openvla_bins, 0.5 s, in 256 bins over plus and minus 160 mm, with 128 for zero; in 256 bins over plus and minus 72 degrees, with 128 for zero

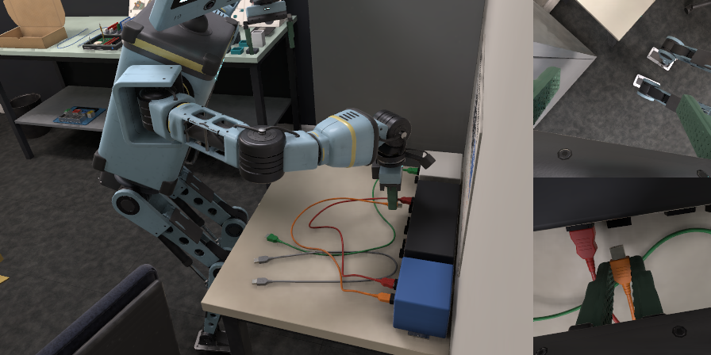R 313 60 1208, 17 82 55, -27 57 -77, 17. L 15 -382 1430, 16 95 27, -98 19 -7, 110. Base. Camera 819, -11 -82 -56

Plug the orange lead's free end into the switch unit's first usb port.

140 134 121 128 130 128 0 128 128 128 128 128 128 255 128 128 128
